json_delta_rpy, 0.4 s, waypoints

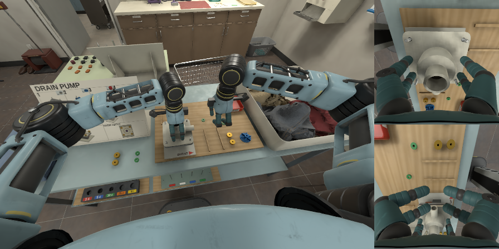R 424 -183 167, 0 0 -100, -100 0 0, 21, tips 19 -18 109, 19 19 109, -19 19 109, -19 -18 109. L 435 -13 125, 1 0 -100, 100 0 1, 88, tips 19 52 131, 19 -52 131, -19 -51 131, -19 51 131. Base. Head -9 54. Camera 126 -12 583, 57 -9 -82, -15 -99 0

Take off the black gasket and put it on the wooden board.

{"right": {"thumb": {"thumb_x": 0.0, "thumb_y": 0.0, "thumb_z": 0.1}, "index": {"index_x": 0.0, "index_y": -0.2, "index_z": -0.3}, "middle": {"middle_x": 0.0, "middle_y": 0.0, "middle_z": -0.1}, "ring": {"ring_x": 0.0, "ring_y": -0.1, "ring_z": -0.1}}, "left": {"position": {"x": 0.4, "y": 0.3, "z": -1.2}, "grip": 0.58, "thumb": {"thumb_x": 0.0, "thumb_y": -12.0, "thumb_z": -7.5}, "index": {"index_x": 0.0, "index_y": 12.4, "index_z": -7.5}, "middle": {"middle_x": 0.0, "middle_y": 12.4, "middle_z": -9.5}, "ring": {"ring_x": 0.0, "ring_y": -12.4, "ring_z": -9.5}}}
